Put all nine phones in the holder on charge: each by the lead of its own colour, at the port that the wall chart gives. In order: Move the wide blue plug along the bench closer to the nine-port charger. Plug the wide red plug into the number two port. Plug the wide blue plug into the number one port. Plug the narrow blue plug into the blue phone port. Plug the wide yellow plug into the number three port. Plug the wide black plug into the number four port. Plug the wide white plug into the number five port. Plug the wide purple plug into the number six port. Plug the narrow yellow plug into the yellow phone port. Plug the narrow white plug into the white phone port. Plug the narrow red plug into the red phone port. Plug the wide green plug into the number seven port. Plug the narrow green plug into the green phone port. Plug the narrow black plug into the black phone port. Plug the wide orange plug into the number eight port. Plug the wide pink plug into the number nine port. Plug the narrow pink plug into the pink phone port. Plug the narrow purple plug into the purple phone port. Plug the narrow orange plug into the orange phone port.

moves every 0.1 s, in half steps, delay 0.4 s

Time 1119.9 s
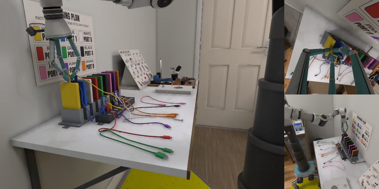C514 R432524416503598520533480592000t500492697i504504698m498505698e519449431

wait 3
Rt500507496i483488491m516488491
Rt500488499i512504501m487504501
hold
Rt500488499
Rt500495502i504503501
Rt500499503
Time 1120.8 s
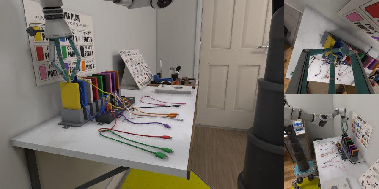C514 R432523416503598521533480592001t500488697i504503698m497504698e519449431

Rt500502503
hold
hold
hold
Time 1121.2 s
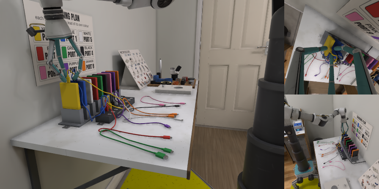C514 R432524416503598521533480592026t500477698i515509700m485509699e519449431

hold
hold
R504500501
hold
R503500500
hold
R504500501
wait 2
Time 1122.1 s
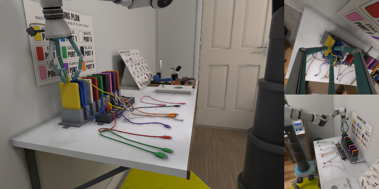C514 R432524416503598520533480592025t500478699i515509700m485509699e519449431

R506486502
R504472501
R504460501
R506456502e487474500
R512446501
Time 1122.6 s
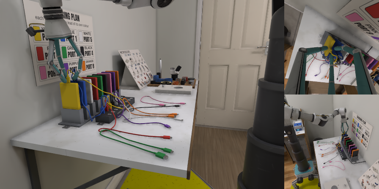C514 R432523416503598520533480592025t500478699i515509700m485509699e519448431

R520436500
R542436504497496498500
R566444512492492497500
R594468525488488496500
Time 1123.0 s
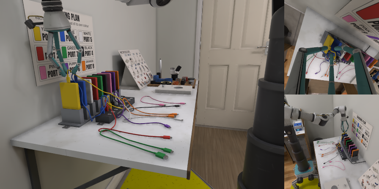C514 R432516416503598521533480592025t500478699i515509700m485509699e518446434

R614488535486484495500e558534606
R624506541484482495500e567514625
R626514542482480494500e568484636
R622526541479478492500e573478627
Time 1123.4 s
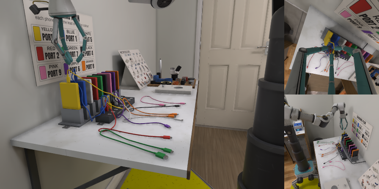C514 R443506417503599516528484595025t500478699i515509700m485509699e523449445

R616536542477476490500e577492605
R607550540476474489500e581510583
R600558540474472488500
R594562541473470490500
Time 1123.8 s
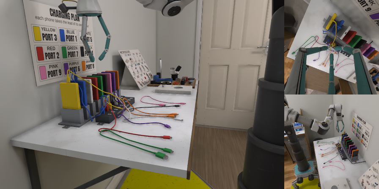C514 R462507423503600509517491598025t500478699i515509700m485509699e536450469

R593562542473470490500
R592562544474472491500
R587560540476474492500
R561542528482482494500
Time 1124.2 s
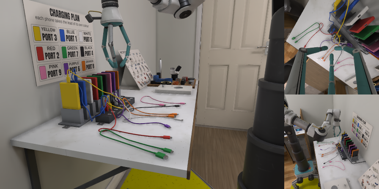C514 R479516429508600495501505600025t500478699i515509700m485509699e552452483

hold
R509506504
hold
hold
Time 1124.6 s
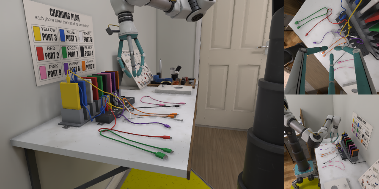C514 R494526435515597483486519597025t500478699i515509700m485509699e566454491

hold
hold
R502502501
R500504503
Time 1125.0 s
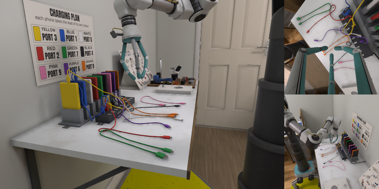C514 R495526435516597482485521597025t500478699i515509700m485509699e567454491

hold
R502502501
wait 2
Rt500512501i498499500m502499501
hold
Rt500514499
Rt500508499
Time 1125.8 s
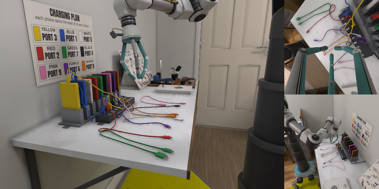C514 R495526435516597482485521597025t500479699i515509700m485509699e567454491

Rt500505499
hold
hold
hold
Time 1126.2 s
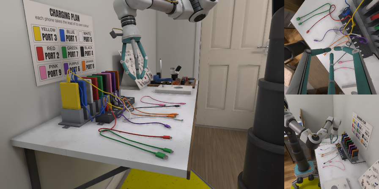C514 R495526435516597482485521597011t500495699i513508700m487508700e567454491

hold
R521518496490488497500
R540532490479476494500
R555546486472466491500
R558548486469464492500
R559548484469464492500
R560550483469466492500
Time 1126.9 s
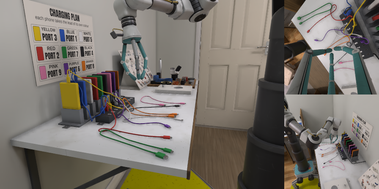C514 R499529433519595476477528593010t500496699i513508700m487508700e568455491

R562552481469466492500
R566558479470466490500
R568562479472466491500
R570566477473470492500
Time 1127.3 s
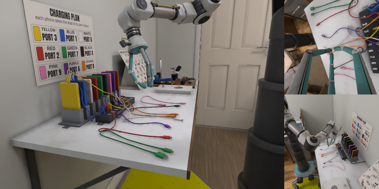C514 R508536430529590466462543582010t500496699i513508700m487508700e572458491

R570568477478474493500
R571570475482480494500e507526480
R568570476485482496500
R564566478487486498500
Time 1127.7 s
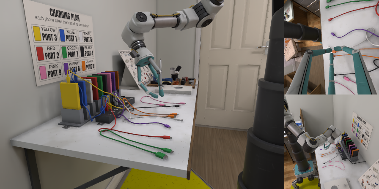C514 R520546426541581458450558564010t500496699i513508700m487508700e574462489

R546546485491490498500
hold
R508508499
hold
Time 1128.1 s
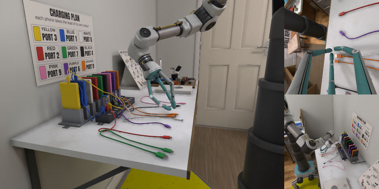C514 R532557421549575455446566552010t500496699i513508700m487508700e577467486

hold
R499514502
R496524502
R496530499
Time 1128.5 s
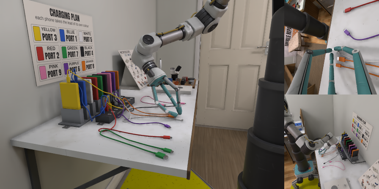C514 R535560420550574455445567549010t500496699i513508700m487508700e578468485

R497528500
hold
R502510501
Rm500501499
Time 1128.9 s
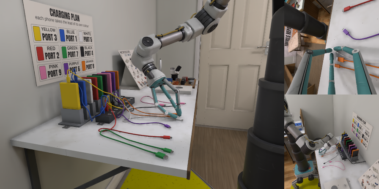C514 R534563420550574455445567549010t500496699i513508700m487508700e576470483

Rm499502499
Ri501502500m499504499
Ri502503501m499504500
Ri497501501m504501501
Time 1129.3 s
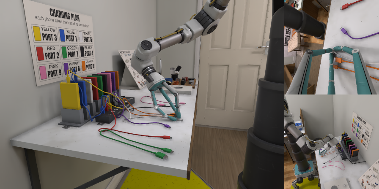C514 R534565420550574455445567550009t500496699i513507699m487507699e576470482

Ri494500501m506499501
Ri494500501m506499501
Ri493500500m506499501
Ri492500500m507499501
Ri491500498m507499500
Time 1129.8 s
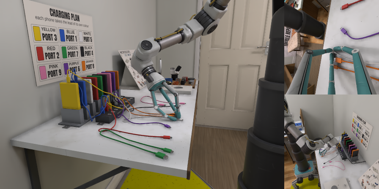C514 R534565420550574455445567550007t500496699i511506700m489507699e576470482

Ri491501497m508500498
Ri494503497m507502497
Ri496505498m505505498
Ri496505498m504506498
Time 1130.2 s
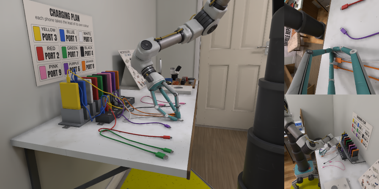C514 R534565420550574455445567550005t500496699i510505701m489505702e576470482

Ri494504498m504507498
hold
hold
hold
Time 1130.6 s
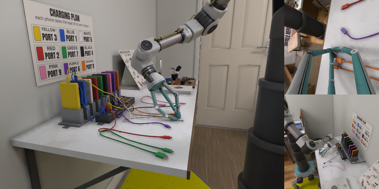C514 R534565420550574455445567549006t500496699i511507699m489506700e576470482

R499494504
R498484506
R498476506
R499474504i500494500m503492500
R500482503i500491501m502488500
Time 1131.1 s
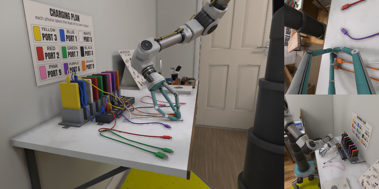C514 R534565420550574455445567549007t500496699i510507699m489508699e576470482

R500490503i502495501m500493500
Ri500501500m500501500
hold
hold
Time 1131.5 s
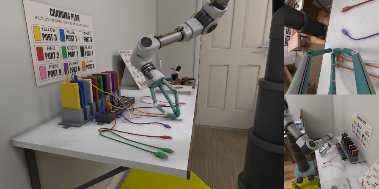C514 R533560421550574455445567550003t500496699i509504699m491504700e576469484

R504502498500486500500t500493501
R505504494500474500500t500488501i505503500m495503500
R503502492500476500500t500487501i508505500m492505500
Rt500492500
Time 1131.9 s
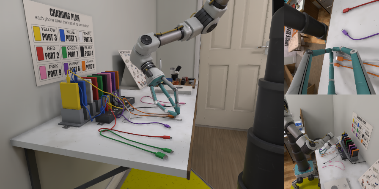C514 R533560421550574455445567550004t500496699i509505700m491505700e576468484

Ri503502500
hold
hold
hold
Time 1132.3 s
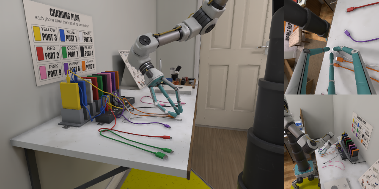C514 R533560420555574461440567543024t500482700i516509700m484509700e573469482

hold
hold
hold
Rt500506501i497498500m504498500
hold
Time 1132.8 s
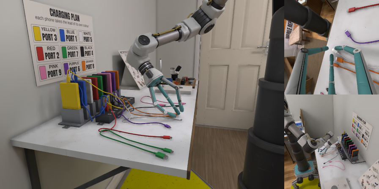C514 R534560420555574461439567543026t500481700i517510700m483510700e573469482

Rt500508500m503498500
Rt500510498
hold
Rt500505499
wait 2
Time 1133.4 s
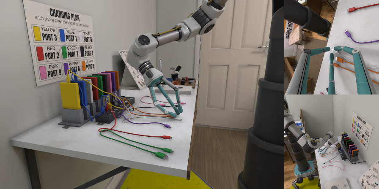C514 R534560420555574461439567543014t500491700i514508700m487508700e573469482

hold
R508512496500492500500
R513522492500484500500
R514528491500482500500
R510526493500486500500
R503518500
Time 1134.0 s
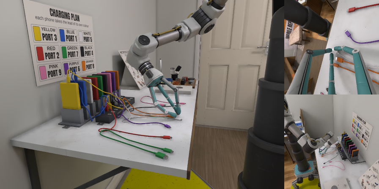C514 R534560420555574462439567542010t500496699i514508700m487508700e572469482

R494510505
R487506510
R487506510i499501500
R491506508m500502500
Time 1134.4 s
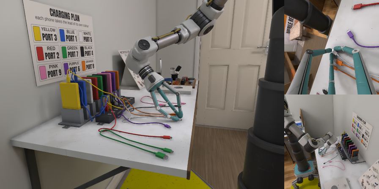C514 R536564419559574467436568537010t500496699i514508700m487508700e570472478

R496504505i499503501m499504500
Ri500505501m498506500
Ri501507502m498508501
Ri502509502m497509502
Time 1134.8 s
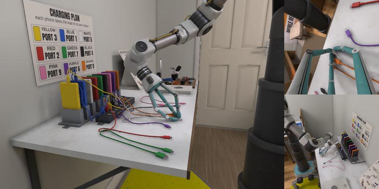C514 R534565420559574467436568536008t500496699i513506699m487506699e568472477

Ri503511502
hold
hold
Rt500497501i503501500m500499501
Ri504501500m500499502
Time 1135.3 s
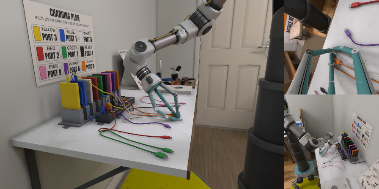C514 R533565420559574467436568536009t500496699i512507699m487508699e568472477

Ri504501500
Ri504503501m498502502
Ri503504502m497505501
Ri501505503m496507501
hold
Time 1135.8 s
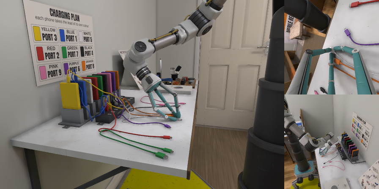C514 R533565421559574467436568536010t500493700i514506699m488505700e568472477

Ri499502501m499503500
Rm500503499
Ri500504499m501504499
Ri500505499m501505499
Ri500507500m501506501
Ri501507501m500506502
hold
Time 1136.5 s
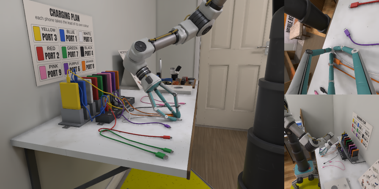C514 R533565421559574467436567536011t500493700i513506699m487507699e568472477

hold
Ri496496501m505497501
Rm504496501
Ri496495501m504496501
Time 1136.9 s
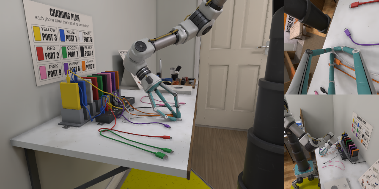C514 R533565421559574467436568536011t500493700i513508698m487508699e568471477

Ri495497501m506498500
Ri494499500m507500499
Ri492502499m508503498
Ri491505497m507506497
